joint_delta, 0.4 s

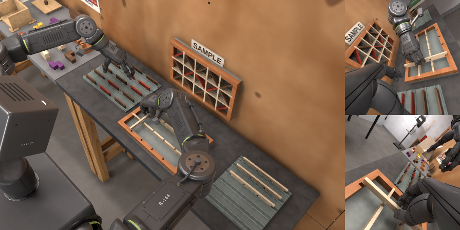R joints 80 0 -94 60 115 -45 -48, 528 175 45, 1 14 -99, -5 99 14, 1, tips 13 33 104, 19 48 104, 3 47 102, -9 33 55, -17 33 50. L joints 88 70 -85 90 115 -65 -45, 528 331 143, 0 0 -100, -50 86 0, 81, tips 13 11 103, 20 -89 104, 6 -90 105, -8 -33 56, -18 -33 50. Torso joints 706. Base. Camera 41 -435 995, 45 45 -78, 71 -70 0

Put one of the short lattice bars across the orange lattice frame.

R489492512478516478485499t501511496i499494498m500496498r500500500l500500500 L500501500502500500501500t500500500i500500500r500500500l500500500 B500500500
